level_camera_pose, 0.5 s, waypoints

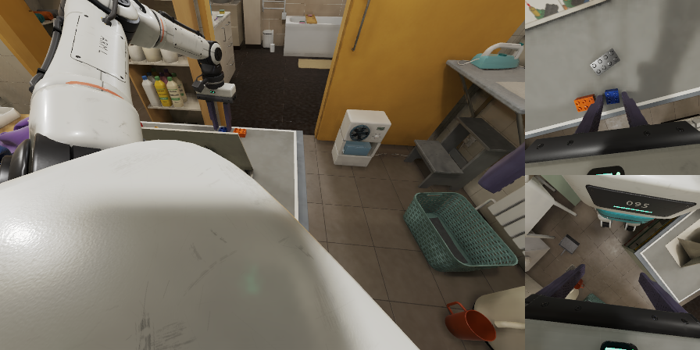R 208 98 32, 0 100 0, -58 0 82, 128. L -159 446 645, 0 100 0, -97 0 23, 44. Base. Head 54 49. Camera 490, 0 75 66, 100 0 0
R552524258500600500442500582128 L460611411500600500403500523044 B500500500 E500500

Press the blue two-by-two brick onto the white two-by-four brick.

R552525258500600500442500582128 L461615411500600500403500524044 E499500
